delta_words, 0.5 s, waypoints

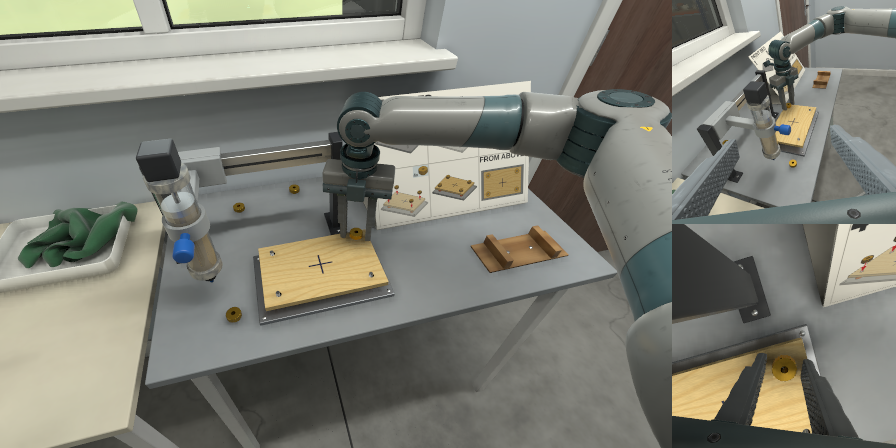R 44 512 503, 1 100 0, 98 -1 -18, 42. L -384 183 181, 71 44 55, 62 0 -79, 110. Base. Head -14 44. Camera 573, 0 70 72, 100 0 0

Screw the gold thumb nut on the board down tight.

R down 4 near 1 ccw 4 L right 0 B500500500
